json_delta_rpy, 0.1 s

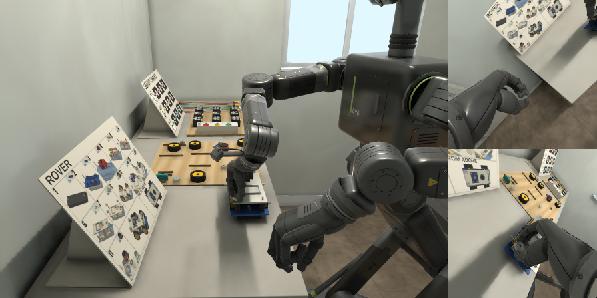R 444 19 85, 0 0 -100, 13 -99 0, 19, tips 15 29 124, 24 63 126, 6 63 126, -10 43 56, -22 42 51. L 429 382 151, 0 0 -100, -91 42 0, 5, tips 15 -37 124, 24 -56 125, 6 -57 125, -10 -40 66, -22 -39 60. Base. Camera 641 809 551, -18 -91 -38, -98 20 0

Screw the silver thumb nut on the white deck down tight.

{"right": {"rotation": {"roll": 0.0, "pitch": 0.0, "yaw": 5.0}, "grip": 0.23, "thumb": {"thumb_x": 0.4, "thumb_y": -2.4, "thumb_z": 0.3}, "middle": {"middle_x": 0.0, "middle_y": 2.0, "middle_z": 0.8}}}
